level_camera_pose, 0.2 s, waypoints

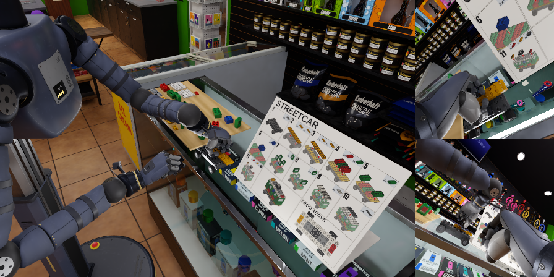R -82 600 695, 78 50 39, 44 -87 22, 0, tips 21 44 80, 17 48 125, 6 43 74, -10 40 66, -22 39 60. L 45 639 801, 3 100 0, -85 2 -53, 3, tips 18 -33 105, 19 -57 104, 6 -44 74, -10 -40 66, -21 -39 59. Base. Camera 674, 0 58 82, 100 0 0
R480650424578550539544413522000t500500500i500500500m500500500r500500500l500500500 L511660450503600500415502447003t500500500i500500500m500500500r500500500l500500500 B500500500

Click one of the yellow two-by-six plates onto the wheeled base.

R481650424577551539545414523000t500501500i500499499 L511665451500600500415501447002t501499501i500501502m500500498r499499498l500500498 B500500501
